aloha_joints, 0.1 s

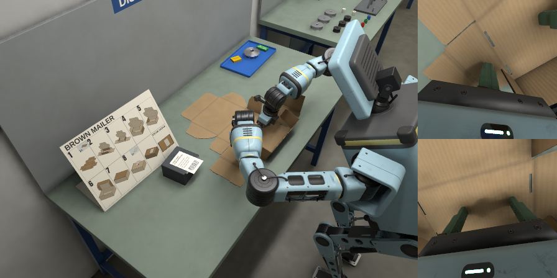R joints 138 3 -108 81 97 -74 78, 556 36 16, 18 0 -98, -2 -100 0, 94. L joints 126 46 -88 99 94 -88 4, 546 225 33, 2 -9 -100, -76 -65 4, 0. Torso joints 300. Base. Camera 82 1071 1102, 42 -55 -72, -81 -59 -2
[2.193, 0.801, -1.536, 1.723, 1.638, -1.541, 0.065, 0.00, 2.407, 0.058, -1.880, 1.418, 1.684, -1.284, 1.356, 0.86, 0.300, 0.000, 0.000, 0.000]

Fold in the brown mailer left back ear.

[2.199, 0.784, -1.535, 1.640, 1.631, -1.562, 0.157, 0.00, 2.385, 0.053, -1.895, 1.413, 1.675, -1.268, 1.357, 0.86, 0.299, 0.000, 0.000, 0.000]
